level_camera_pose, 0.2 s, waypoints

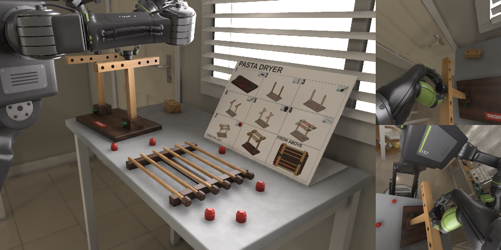R -203 106 1075, 0 100 0, -99 0 -15, 29, tips 15 25 124, 24 69 126, 6 69 125, -10 41 66, -21 39 59. L -356 105 1243, -1 100 0, -38 0 -93, 28, tips 15 -25 124, 24 -68 125, 7 -68 125, -10 -40 65, -21 -39 59. Base. Camera 401, 0 33 95, 100 0 0
R449527519500600500401500485029t500500500i500500500m500500500r500500500l500500500 L411526561499600500462500407028t500500500i500500500m500500500r500500500l500500500 B500500500

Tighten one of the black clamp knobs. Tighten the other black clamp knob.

R449527519500600500420500560011t502520494i499489497m500490497r500500498l500500498 L411526561500600500408500461010t502469489i498517495m499514494r500500495l501499496
